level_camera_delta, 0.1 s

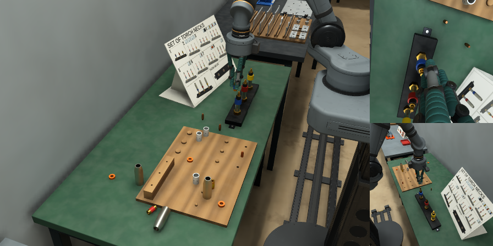R 197 713 1266, -1 100 -1, -80 -1 -60, 15. Base. Camera 892, 0 58 82, 100 0 0

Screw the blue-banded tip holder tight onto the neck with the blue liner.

R518510526501488500485
